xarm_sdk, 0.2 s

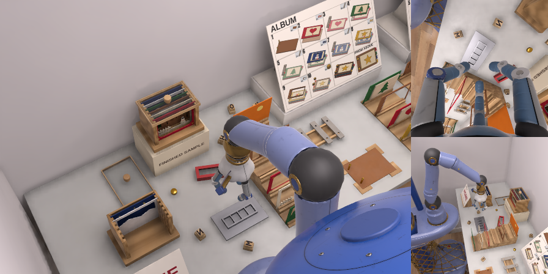R 389 -66 184, -2 2 -100, 99 -13 -2, 41, tips 0 -29 147, 25 15 147, -25 14 147. Base. Camera -142 461 1424, 47 -37 -80, -63 -78 0
arm.set_servo_cartesian([389.3, -65.8, 184.5, -178.8, -0.9, 82.6])
arm.set_gripper_position(248)
arm.move_thumb(0.0, -28.7, 146.7)
arm.move_index(25.0, 14.5, 146.7)
arm.move_middle(-24.7, 14.3, 146.6)
base.move(0.0, 0.0, 0.0)

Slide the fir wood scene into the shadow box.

arm.set_servo_cartesian([360.8, -108.6, 184.0, -178.0, -0.1, 82.2])
arm.set_gripper_position(249)
arm.move_thumb(0.0, -28.7, 146.6)
arm.move_index(25.0, 14.7, 146.4)
arm.move_middle(-24.7, 14.4, 146.4)
